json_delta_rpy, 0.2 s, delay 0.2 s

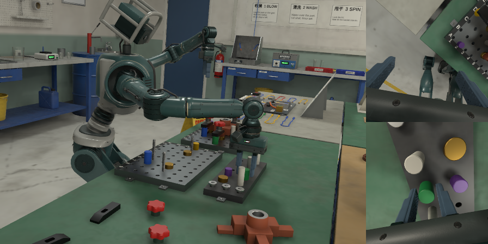R 455 -584 45, 0 0 -100, -88 48 0, 33. L 425 225 263, 0 0 -100, 0 -100 0, 110. Base. Camera 139 -1678 467, 9 97 -24, 99 -8 7

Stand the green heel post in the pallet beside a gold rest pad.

{"right": {"position": {"x": 0.1, "y": -0.1, "z": 2.4}, "grip": 0.01}}
